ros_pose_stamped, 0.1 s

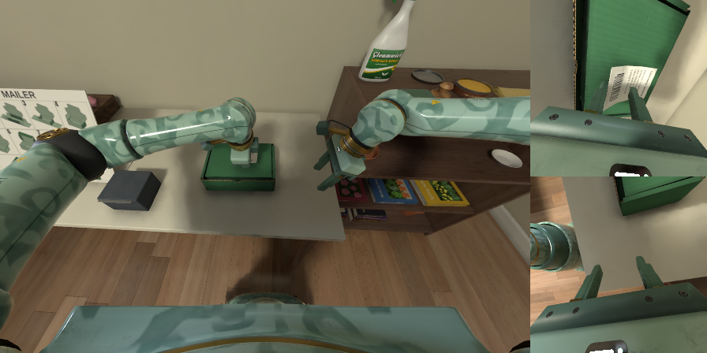R 446 -154 916, 1 34 -94, 100 -2 0, 60. L 538 64 886, 32 0 -95, 95 -1 32, 37. Base. Head 0 54. Camera 158 0 1316, 58 0 -81, 0 -100 0
right_pose: {position: {x: 0.4459, y: -0.1543, z: 0.9158}, orientation: {x: -0.703, y: -0.689, z: -0.125, w: 0.121}}
right_gripper: {position: 0.0604}
left_pose: {position: {x: 0.5384, y: 0.0636, z: 0.8858}, orientation: {x: 0.703, y: 0.693, z: 0.115, w: 0.115}}
left_gripper: {position: 0.0368}
base: {forward: 0.0000, left: 0.0000, turn_left: 0.000}
head: {pan: 0.002, tilt: 0.948}

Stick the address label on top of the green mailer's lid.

right_pose: {position: {x: 0.4460, y: -0.1543, z: 0.9157}, orientation: {x: -0.703, y: -0.689, z: -0.125, w: 0.121}}
left_pose: {position: {x: 0.5494, y: 0.0636, z: 0.8820}, orientation: {x: 0.711, y: 0.701, z: 0.034, w: 0.034}}
left_gripper: {position: 0.0508}
head: {pan: 0.004, tilt: 0.947}
